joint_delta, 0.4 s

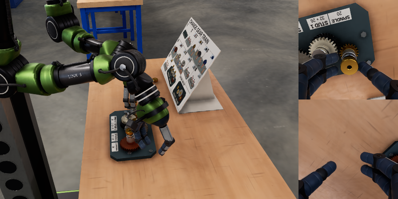R joints 15 -17 121 -20 -69 -150, 391 -340 160, 0 0 -100, -72 69 0, 38, tips 0 -28 145, 12 27 146, -12 27 147. L joints -49 0 93 -37 -112 -67, 351 0 87, 0 1 -100, 30 95 1, 30, tips 0 24 145, 12 -23 146, -12 -23 146. Torso joints 845. Base. Camera 327 -951 698, 8 84 -53, 99 -10 -2

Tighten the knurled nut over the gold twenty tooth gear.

R500500500500500500501t500500500i500500500m500500500 L500500500500501499494t500500500i500505500m500507500
